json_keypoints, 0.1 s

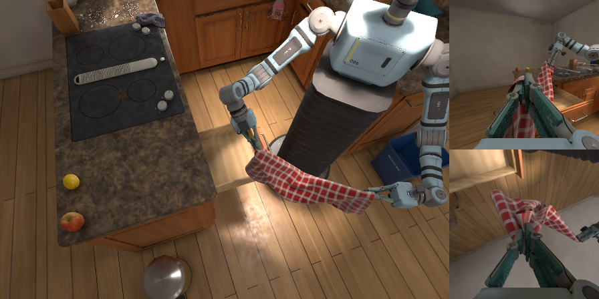R 481 -246 1125, 20 60 -77, -55 72 42, 2. L 479 186 1130, 41 -91 6, -91 -41 -1, 2. Camera 923 -159 1970, -39 -20 -90, -45 89 0
{"right": {"points": [457.0, -318.5, 1217.2, 487.2, -253.9, 1120.0, 474.9, -237.9, 1129.3]}, "left": {"points": [429.6, 294.8, 1122.2, 468.9, 181.1, 1129.8, 488.7, 190.1, 1130.0]}}

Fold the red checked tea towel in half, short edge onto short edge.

{"right": {"points": [458.2, -298.6, 1212.6, 487.8, -231.0, 1117.4, 479.1, -216.1, 1127.5]}, "left": {"points": [438.8, 281.3, 1115.0, 478.9, 168.1, 1123.6, 497.2, 176.3, 1123.8]}}
